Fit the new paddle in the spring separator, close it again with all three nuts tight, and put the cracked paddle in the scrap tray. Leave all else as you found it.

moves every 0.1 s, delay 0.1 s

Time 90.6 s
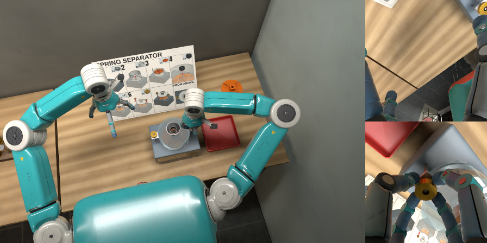C567 R507770361500600500402500480024t500480624i519500624m500518623r481500623e578715347 L434732360500600500598500521126t500573623i596500609m500427623r404500609e376709329

R500499499500499500500t500510495i487500493m500488494r514500493
R500499499500492500500t500514494i483500490m500484491r519500490
R500498499501484500500r518500491
R500498500501474500500
R500498500500466500500i483500491
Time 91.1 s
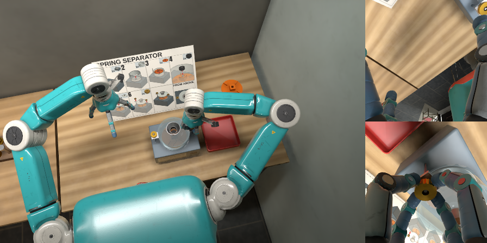C567 R507770361500600501409500458022t500482623i518500623m500517622r483500622e578716347 L434732360500600500598500521126t500573623i596500609m500427623r404500609e376709329

R500497500500458500500t500513494i482500491e500500500
R500497499500452500500i481500490m500484492
R500498499500449500500t500514493i480500489m500483491r518500490
R500498500500448500500t500515492i478500488m500482490r520500489
R500498500500449500500m500481490
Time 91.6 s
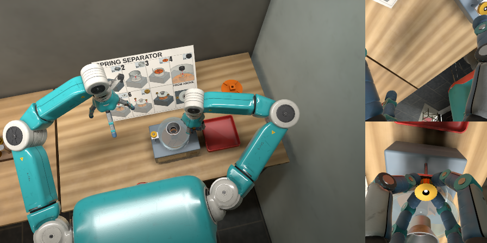C567 R507770361500600500474500403021t500482623i518500623m500517622r483500622e578718348 L435732360500600500598500521126t500573623i596500609m500427623r404500609e376709329

R500498500500449500500t500516491i476499486m500479488r522499487
R500498499500448501500
R500498499500448501500e501503500
R500497499501449500500
R500497500501449500500
